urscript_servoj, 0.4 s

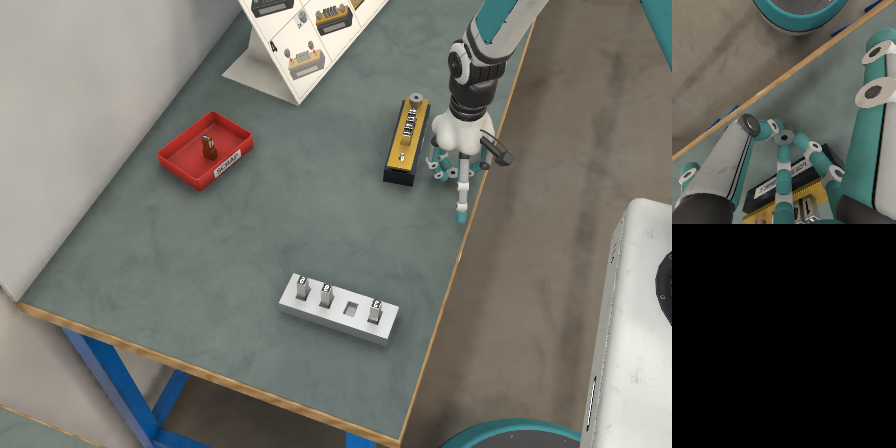R joints 50 56 101 0 23 -50, 388 -385 883, 0 0 -100, 100 1 0, 22, tips 0 -15 146, 112 -36 130, 12 16 149, -13 17 149, -113 -37 129. Torso joints 863. Base. Camera 305 443 1783, 21 -57 -80, -94 -35 0
servoj([0.8662, 0.9791, 1.7703, 0.0031, 0.3941, -0.8812])
rq_move(220)
set_thumb([0.000, -0.015, 0.146])
set_index([0.112, -0.036, 0.130])
set_middle([0.012, 0.016, 0.149])
set_ring([-0.013, 0.017, 0.149])
set_little([-0.113, -0.037, 0.129])
set_torso([0.863])
set_base([0.000, 0.000, 0.0000])

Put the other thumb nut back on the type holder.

servoj([0.8604, 0.9040, 1.8029, 0.0003, 0.4381, -1.0681])
rq_move(243)
set_thumb([0.000, -0.012, 0.145])
set_index([0.112, -0.036, 0.129])
set_middle([0.010, 0.013, 0.147])
set_ring([-0.011, 0.014, 0.147])
set_base([0.000, 0.000, -0.0002])
